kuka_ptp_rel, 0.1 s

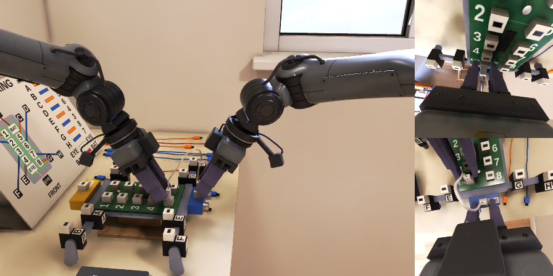R joints 29 6 -57 67 -52 -32 16, 402 108 102, 0 51 -86, 100 0 0, 25. L joints 21 45 -51 87 -56 -10 12, 377 193 97, 0 -51 -86, 100 1 -1, 25. Torso joints 661. Base. Camera -312 14 504, 92 11 -38, 12 -99 0

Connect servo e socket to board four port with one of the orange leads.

R: PTP_REL {A1 -0.07, A2 0.24, A3 0.15, A4 0.61, A5 -0.35, A6 -0.21, A7 0.35}
L: PTP_REL {A1 0.05, A2 0.23, A3 0.13, A4 0.28, A5 -0.20, A6 0.07, A7 0.20}
